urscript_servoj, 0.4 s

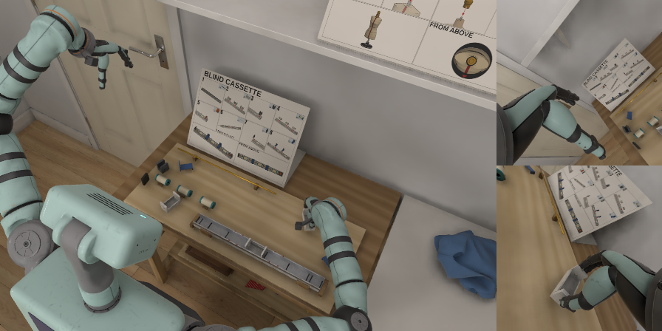R joints 62 59 -48 88 90 -64 21, 610 -226 72, 0 0 -100, 82 57 0, 55, tips 13 8 105, 17 76 106, 3 76 105. L joints 127 84 -66 88 139 -123 77, 485 310 504, 0 0 -100, -100 0 0, 81, tips 13 10 103, 18 -89 104, 3 -90 105. Torso joints 205. Base. Camera -36 -375 1128, 54 31 -78, 50 -87 0
servoj([1.0763, 1.0330, -0.8410, 1.5363, 1.5793, -1.1147, 0.3624]) # right
rq_move(80) # right
set_thumb([0.013, 0.008, 0.105]) # right
set_index([0.017, 0.076, 0.106]) # right
set_middle([0.003, 0.076, 0.105]) # right
servoj([2.2248, 1.4708, -1.1589, 1.5341, 2.4304, -2.1535, 1.3491]) # left
rq_move(0) # left
set_thumb([0.013, 0.010, 0.103]) # left
set_index([0.018, -0.089, 0.104]) # left
set_middle([0.003, -0.090, 0.105]) # left
set_torso([0.205])
set_base([0.000, 0.000, 0.0000])

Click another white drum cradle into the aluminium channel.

servoj([0.9968, 1.1825, -0.7598, 1.7243, 1.8067, -1.1467, 0.0475]) # right
rq_move(127) # right
set_thumb([0.015, 0.039, 0.098]) # right
set_index([0.017, 0.055, 0.105]) # right
set_middle([0.003, 0.061, 0.103]) # right
set_base([0.000, 0.000, -0.0001])
